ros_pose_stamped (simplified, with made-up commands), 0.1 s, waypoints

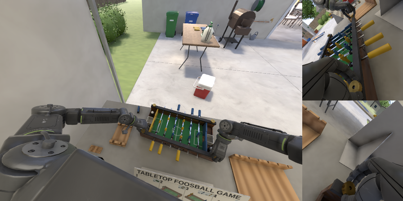R 398 -260 100, 0 1 -100, -100 8 0, 22, tips 13 20 104, 20 54 105, 6 54 105, -8 34 55, -18 33 50. L 385 189 101, 0 0 -100, -41 91 0, 18, tips 13 -25 104, 20 -54 105, 6 -56 105, -8 -36 47, -18 -35 43. Base. Camera 127 29 749, 62 24 -75, 36 -93 0
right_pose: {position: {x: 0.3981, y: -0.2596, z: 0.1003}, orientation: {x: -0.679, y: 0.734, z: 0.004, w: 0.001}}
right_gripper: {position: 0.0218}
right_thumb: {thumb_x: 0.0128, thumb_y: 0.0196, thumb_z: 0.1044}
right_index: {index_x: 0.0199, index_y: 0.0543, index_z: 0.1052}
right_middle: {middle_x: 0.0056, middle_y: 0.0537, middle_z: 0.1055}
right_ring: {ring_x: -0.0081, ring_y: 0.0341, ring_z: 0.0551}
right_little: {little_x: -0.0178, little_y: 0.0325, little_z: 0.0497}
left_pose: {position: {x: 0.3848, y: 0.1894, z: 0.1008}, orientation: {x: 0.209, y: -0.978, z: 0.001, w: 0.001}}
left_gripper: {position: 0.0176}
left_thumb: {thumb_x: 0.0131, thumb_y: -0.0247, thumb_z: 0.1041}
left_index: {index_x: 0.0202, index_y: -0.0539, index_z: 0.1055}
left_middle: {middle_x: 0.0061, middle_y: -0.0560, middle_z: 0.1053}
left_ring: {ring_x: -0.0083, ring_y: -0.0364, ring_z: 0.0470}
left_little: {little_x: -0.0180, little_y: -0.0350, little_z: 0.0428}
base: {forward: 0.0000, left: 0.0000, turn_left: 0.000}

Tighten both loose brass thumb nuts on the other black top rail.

right_pose: {position: {x: 0.4005, y: -0.2611, z: 0.1005}, orientation: {x: -0.454, y: 0.891, z: 0.004, w: 0.002}}
right_gripper: {position: 0.0039}
right_thumb: {thumb_x: 0.0138, thumb_y: 0.0356, thumb_z: 0.1004}
right_index: {index_x: 0.0189, index_y: 0.0463, index_z: 0.1032}
right_middle: {middle_x: 0.0046, middle_y: 0.0468, middle_z: 0.1025}
right_ring: {ring_x: -0.0081, ring_y: 0.0341, ring_z: 0.0531}
right_little: {little_x: -0.0168, little_y: 0.0325, little_z: 0.0477}
left_pose: {position: {x: 0.3848, y: 0.1898, z: 0.1005}, orientation: {x: 0.216, y: -0.976, z: 0.000, w: 0.001}}
left_gripper: {position: 0.0033}
left_thumb: {thumb_x: 0.0140, thumb_y: -0.0376, thumb_z: 0.1001}
left_index: {index_x: 0.0189, index_y: -0.0476, index_z: 0.1029}
left_middle: {middle_x: 0.0056, middle_y: -0.0481, middle_z: 0.1024}
left_ring: {ring_x: -0.0084, ring_y: -0.0362, ring_z: 0.0468}
left_little: {little_x: -0.0175, little_y: -0.0341, little_z: 0.0434}
base: {forward: -0.0001, left: 0.0007, turn_left: 0.001}
